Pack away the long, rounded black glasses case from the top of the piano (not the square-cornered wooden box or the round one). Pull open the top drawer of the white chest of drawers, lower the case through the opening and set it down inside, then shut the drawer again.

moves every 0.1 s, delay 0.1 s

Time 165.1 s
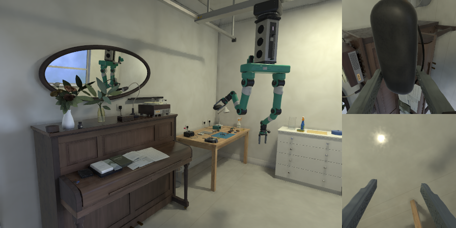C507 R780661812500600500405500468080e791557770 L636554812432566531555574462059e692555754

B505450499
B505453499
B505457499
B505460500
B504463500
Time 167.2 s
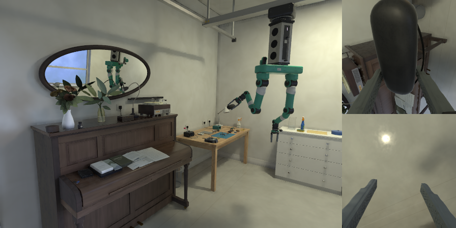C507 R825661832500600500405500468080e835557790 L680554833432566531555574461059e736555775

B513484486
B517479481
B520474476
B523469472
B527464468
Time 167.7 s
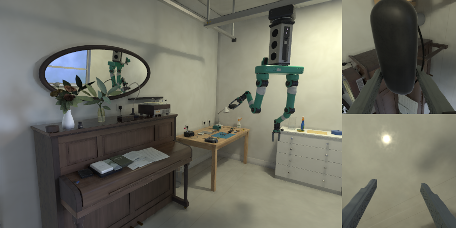C507 R835661840500600500403500474080e842557797 L691554850434566535552574458059e741555786

B530460464
B533456460
B535453456
B538449454
B540446451
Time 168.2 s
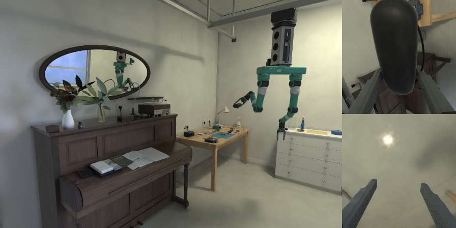C507 R856661853500600500401500486080e859557810 L714554880438566543547574452059e758555812

B542442448
B543440446
B545438444
B546437443
B547435442
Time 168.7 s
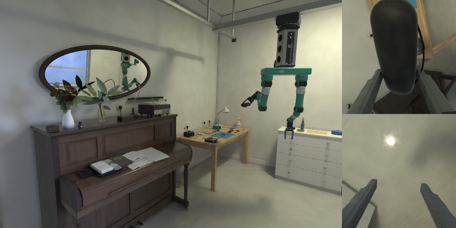C507 R895661869500600500400500506080e886557824 L760554923448566554536574444059e787555845

B547434441
B548434441
B547434441
B547435442
B546435442
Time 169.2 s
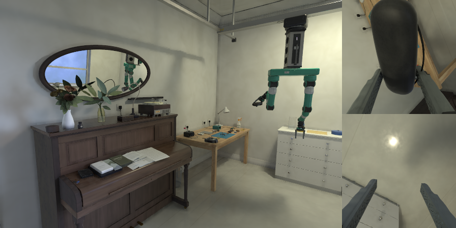C507 R932661877500600500403500524080e919557835 L810554954459566563526574438059e826555875

B546437443
B545439445
B543442447
B541444449
B539447452
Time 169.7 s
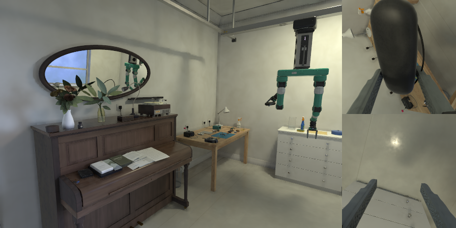C507 R977661877500600500410500544080e952557839 L874554978473566570512574434059e869555896

B537450455
B534454459
B531458462
B528462466
B525467469
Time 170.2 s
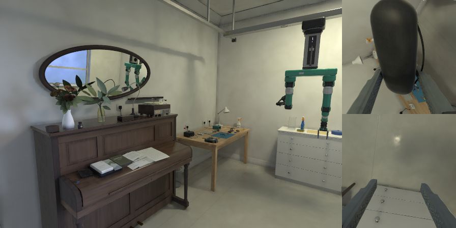C507 R999661871500600500417500556080e978557837 L920554986483566573502574433059e904555906

B522472474
B518477478
B515481483
B511486487
B507492492
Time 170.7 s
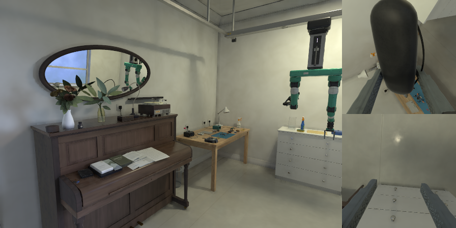C507 R999661866500600500422500563080e992557834 L945554988489566574497574433059e925555910

hold
hold
hold
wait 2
R500501500 L500501500
R500503500e500503500 L500503500e500503500
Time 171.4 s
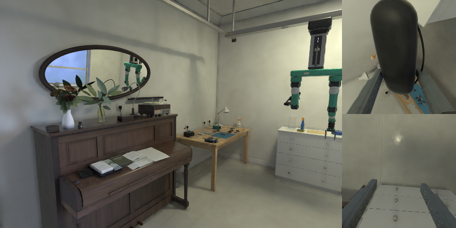C507 R999661865500600500423500563080e995557834 L948554988490566574496574433059e928555910

R500507500e500508500 L500507500e500508500
R500512500e500513500 L500512500e501513501
R500517500e500518500 L500517500e501518501
R500522500e500522500 L500521500e501522501
R500526500e500526500 L500525500e500526500
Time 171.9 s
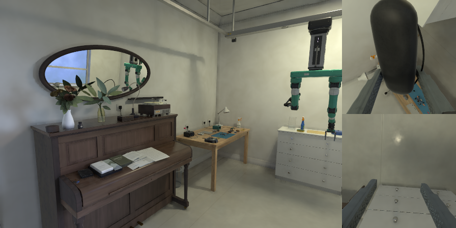C507 R999665865500600500423500563080e995560834 L948558988490566574496574433059e928558910

R500530500e501528501 L500530500e499528499
R500534500e503529504 L500534500e497530497
R500535500e504529504 L500535500e497530496
R500533500e503529503 L500532500e498530498
R500530500e501529501 L500529500e500529499
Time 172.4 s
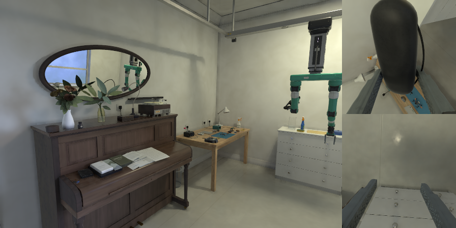C507 R999676865500600500423500563080e996571835 L948569988490566574496574433059e928569909

R500528501e500529500 L500528500e500529500
R500528501e500529500 L500528500e500529500
R500529500e500529500 L500529500e500529500
R500530500e500529500 L500530500e500529500
R500529500e500529499 L500529500e500529500
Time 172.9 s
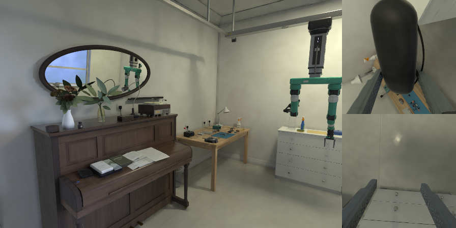C507 R999688865500600500423500563080e996582835 L948580988490566574496574433059e927580909

R500529500e500529500 L500529500e500529500
R500528500e500529500 L500528500e500529500
R500528500e500529499 L500527500e501528501
R500529500e500529500 L500529500e500529500
R500529500e500529500 L500528500e500529500
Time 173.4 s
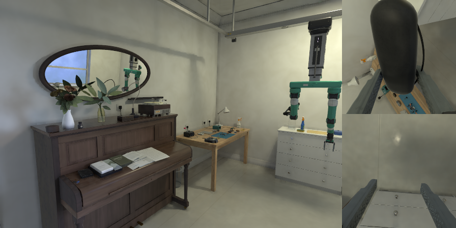C507 R999700865500600500423500563080e996593835 L948593988490566574496574433059e927592909

R500529500e500529500 L500529500e500529500
R500528500e499529499 L500528500e501529501
R500529500e500529500 L500529500e500529500
R500529500e500529500 L500528500e500529500
R500528500e500529500 L500528500e500529500
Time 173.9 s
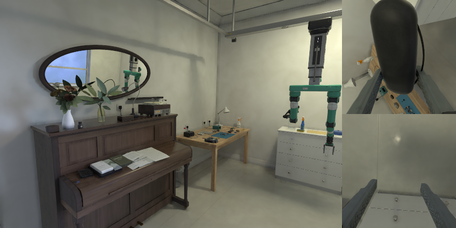C507 R999712865500600500423500563080e996605835 L948604988490566574496574433059e927603909

R501529501e500529500 L500529500e500529500
R500530500e500529500 L500530500e500529500
R500529500e500529500 L500529500e500529500
R500529500e500529500 L500529500e500529500
R500529500e500529500 L500529500e500529500
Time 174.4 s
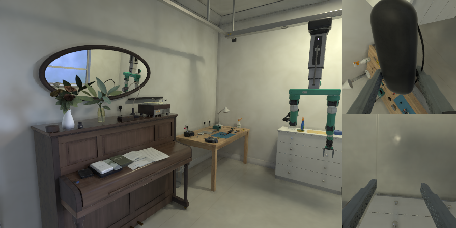C507 R999723865500600500423500563080e996616835 L948616988490566574496574433059e927614909

R500529500e500529500 L500529500e500529500
R500529500e500529500 L500528500e500529500
R500528500e499529499 L500527500e501528501
R500528500e500529500 L500528500e501529501
R500528500e499529499 L500528500e501529501
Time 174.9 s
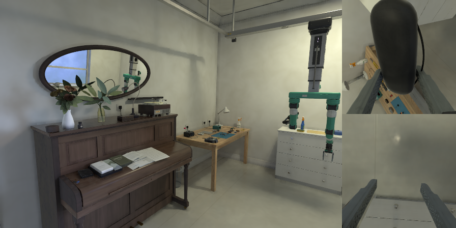C507 R999734865500600500423500563080e996627835 L948627988490566574496574433059e927626909

R500529500e500529500 L500529500e500529500
R500529500e500529500 L500529500e500529500
R500529500e500529500 L500528500e500529500
R500528501e499529499 L500528500e501529501
R500526501e498529498 L500526500e502529502
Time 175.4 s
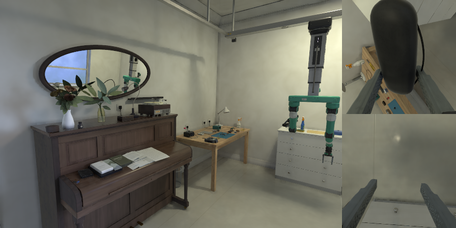C507 R999746865500600500423500563080e996639835 L948638988490566574496574433059e927637909

R500522500e496529495 L500522500e504528504
R500518500e496524496 L500518500e503523504
R500514499e497517497 L500513500e502516502
R500509500e500510500 L500509500e501510501
R500505500
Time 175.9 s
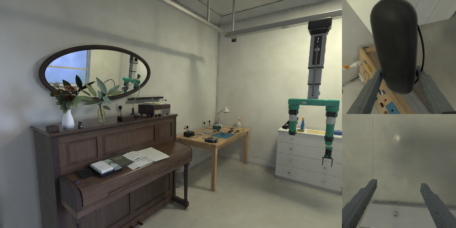C507 R999753865500600500423500563080e995649834 L948646988490566574496574433059e928647910

hold
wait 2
R502499503501500499500
R513494515504500496500
R534481539510500490500
R560460570518500483500
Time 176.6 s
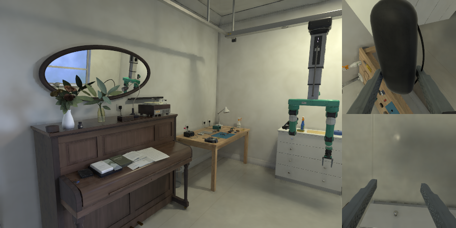C507 R999754866501600501423500563080e994650834 L948647988490566574496574433059e928648910

R581434598527500475500
R590407614534500471500
R587385616537500469500
R574375606537499470500
R556382586533499475500
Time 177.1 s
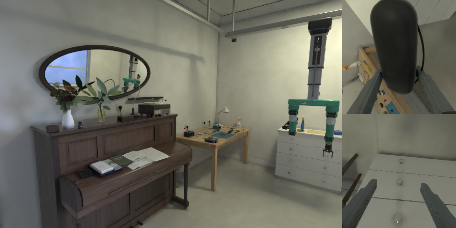C507 R999729901530589533423502564080e998650838 L948647988490566574496574433059e928648910

R536408560525499481500
R519443533515499489500
R508472515
R503490505503500498500
hold
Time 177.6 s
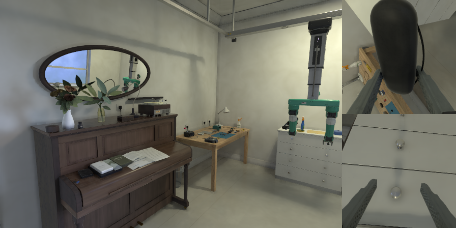C507 R999696924548566558423500563080e999649841 L948647988490566574496574433059e928648910

hold
hold
hold
R507503507500500500479
R515506516
R525509527
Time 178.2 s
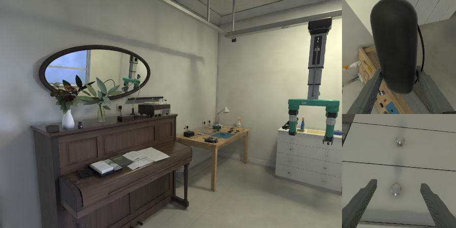C507 R999694925548565559423500563080e999649841 L948647988490566574496574433059e928648910

R532510534
R533510533
R531509530
R525507525
R521506521
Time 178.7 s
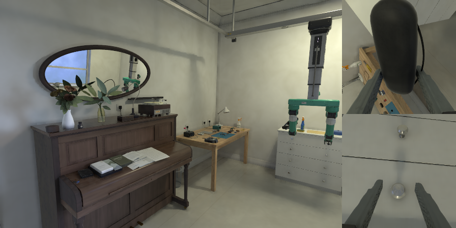C507 R999698936548564559423500563059e999645854 L948647988490566574496574433059e928648910

R517505518
R515504516
R510502511
hold
hold
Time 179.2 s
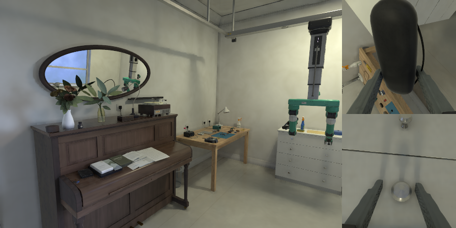C507 R999700944548564559423500563059e999639864 L948647988490566574496574433059e928648910

R500500500500500499460
R500500501500500499460
R500500501500500500460
R500500501500500500500
hold
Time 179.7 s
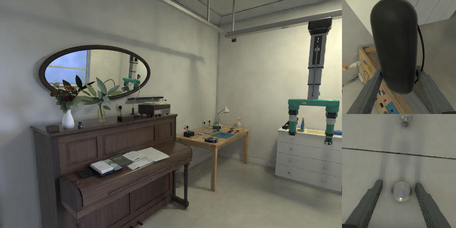C507 R999700945549564559423500563059e999639864 L948647988490566574496574433059e928648910

hold
R501500501500500500460
R503499498500500500466
hold
hold
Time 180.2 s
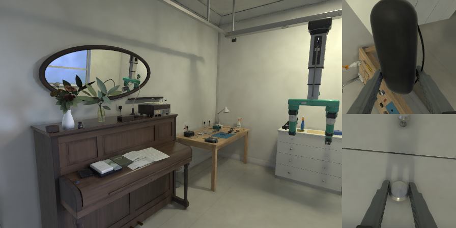C507 R999700945548564559423500563034e999639864 L948647988490566574496574433059e928648910

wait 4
L507501497500502500500
R501499496 L513501494500504500500
R499500493 L522502490500507500500
R495500489 L530501486499509500500
R491500485 L537502482499512500500
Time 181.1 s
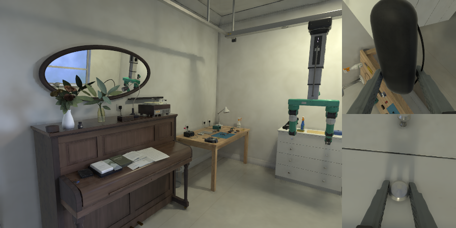C507 R999700945548564560423500563034e999639864 L951647987492566575494574434059e929648909

R487500480 L543502479499514501500
R482500476 L545503478499516501500
R479500472 L546503477499517501500
R478501470 L547504477498517500500
R479501470 L549505478499517500500
